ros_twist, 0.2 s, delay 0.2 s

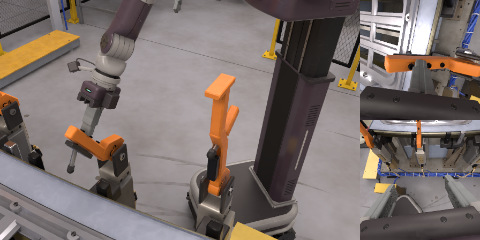R 363 -103 1122, 39 56 -73, 83 -56 1, 94. L 640 255 954, 44 22 -87, -62 -62 -48, 0. Camera 615 962 1507, -23 -76 -61, -96 28 2

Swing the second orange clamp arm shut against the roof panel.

right_twist: {linear: {x: -0.002, y: -0.004, z: 0.000}, angular: {x: 0.00, y: 0.00, z: 0.00}}
right_gripper: {position: 0.094}
left_twist: {linear: {x: 0.034, y: 0.035, z: -0.075}, angular: {x: 0.00, y: -0.09, z: -0.02}}
left_gripper: {position: 0.000}
